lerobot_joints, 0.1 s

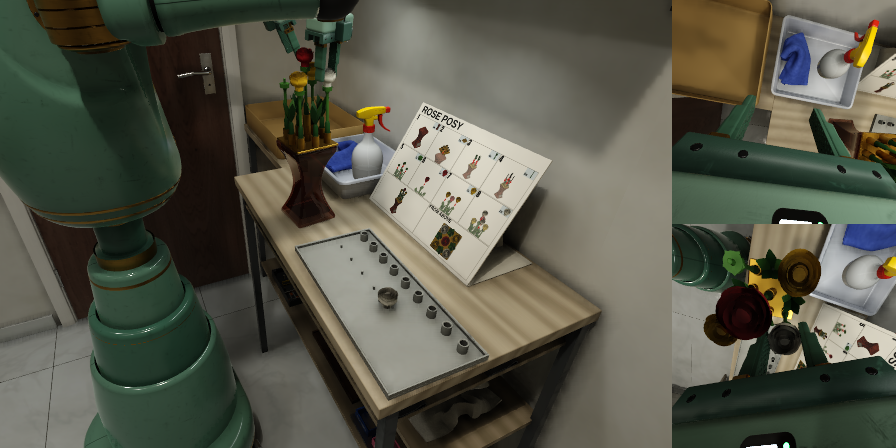R joints 96 20 -88 83 132 -108 -17, 486 -60 1171, -4 10 -99, 91 42 1, 37. L joints 84 48 -75 94 101 -98 68, 564 262 1162, 38 -4 -93, -12 -99 0, 70. Torso joints 459. Base. Camera -7 -906 1393, 45 72 -53, 85 -52 1
{"right_j1.pos": 96.2, "right_j2.pos": 20.5, "right_j3.pos": -88.3, "right_j4.pos": 83.2, "right_j5.pos": 132.4, "right_j6.pos": -108.5, "right_j7.pos": -17.0, "right_grip.pos": 34, "left_j1.pos": 83.6, "left_j2.pos": 47.5, "left_j3.pos": -74.6, "left_j4.pos": 94.1, "left_j5.pos": 100.6, "left_j6.pos": -98.1, "left_j7.pos": 68.4, "left_grip.pos": 64, "t1.pos": 458.6, "forward.pos": 0.0, "left.pos": 0.0, "turn_left.pos": 0.0}

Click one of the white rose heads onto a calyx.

{"right_j1.pos": 96.7, "right_j2.pos": 20.5, "right_j3.pos": -88.3, "right_j4.pos": 83.4, "right_j5.pos": 133.1, "right_j6.pos": -108.8, "right_j7.pos": -16.6, "right_grip.pos": 25, "left_j1.pos": 83.7, "left_j2.pos": 47.7, "left_j3.pos": -74.6, "left_j4.pos": 94.4, "left_j5.pos": 100.7, "left_j6.pos": -98.1, "left_j7.pos": 68.6, "left_grip.pos": 64, "t1.pos": 458.4, "forward.pos": 0.0, "left.pos": 0.0, "turn_left.pos": 0.0}
